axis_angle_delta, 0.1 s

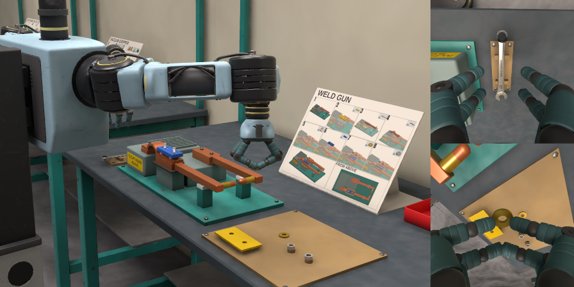R 444 -256 135, -10 -13 -99, 79 -61 0, 15, tips 19 -15 109, 19 16 109, -19 6 107, -19 -6 107. L 448 425 130, 3 3 -100, 11 99 3, 49, tips 19 33 131, 19 -32 131, -19 -32 131, -19 33 131. Base. Camera -524 -1290 611, 60 75 -27, 78 -63 1

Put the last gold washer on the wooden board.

right position: 0.1 -3.7 -6.6; rotation: -0.15 0.08 -0.99 3.4; gripper: 0.0; thumb: 0.0 0.6 -0.3; index: 0.0 -0.9 -0.6; middle: 0.0 -0.5 -0.4; ring: 0.0 0.5 -0.4
left position: 0.0 0.0 0.0; gripper: 4.9; thumb: 0.0 0.0 0.0; index: 0.0 0.0 0.0; middle: 0.0 0.0 0.0; ring: 0.0 0.0 0.0
